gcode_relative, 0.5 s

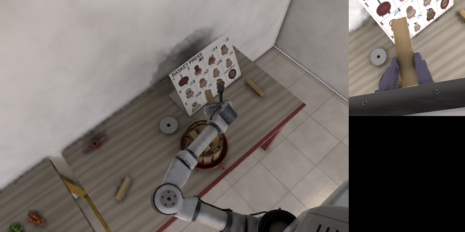R 742 -218 1078, 55 -28 -79, -45 -89 0, 27. Base. Camera 360 211 2147, 38 -23 -90, -64 -77 -8

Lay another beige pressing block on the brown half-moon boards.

G91 G1 X-25.4 Y9.5 Z-45.3 A0.0 B0.0 C11.4 S0.0
M100 (base) 0.2 0.0 0.0
